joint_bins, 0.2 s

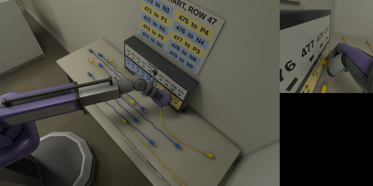R joints 13 89 149 -27 -45 87, 817 -218 84, 58 14 -80, 25 -97 1, 0, tips 13 39 120, 16 62 122, 7 33 70, -8 29 64, -17 31 57. Torso joints 542. Base. Camera 380 -552 873, 33 46 -82, 85 -52 5

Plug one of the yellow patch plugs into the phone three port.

128 128 128 128 128 128 0 127 127 129 128 127 127 128 128 128 128 128 128 128 128 128 128 128 128 128
